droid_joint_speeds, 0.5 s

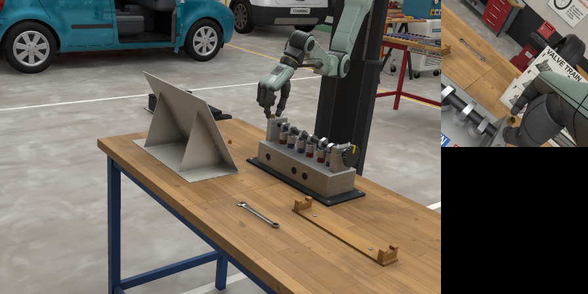R joints 22 24 93 -10 -81 13, 670 -252 1046, -1 -1 -100, 80 -60 -1, 13, tips 20 33 148, 20 78 150, 8 53 90, -13 49 80. Torso joints 801. Base. Camera 2387 -58 1549, -92 -20 -35, -23 97 7

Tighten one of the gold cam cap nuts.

[0.28, 0.14, -0.23, 0.95, -0.09, -1.47, 0.88, 0.000, 0.000, 0.000, 0.000, 0.000, 0.000, 0.000, 0.000, 0.000, 0.000, 0.000, 0.000, 0.000, 0.000, 0.000, 0.000]
